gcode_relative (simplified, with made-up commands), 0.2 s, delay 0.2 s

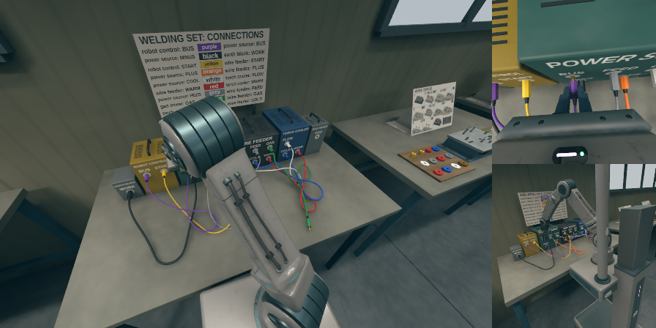R 616 216 134, 48 3 -88, 5 -100 0, 14. Base. Camera 3 126 681, 71 -21 -67, -29 -96 0

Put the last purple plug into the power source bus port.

G91 G1 X8.3 Y0.6 Z0.3 A0.0 B0.0 C0.0 S0.3
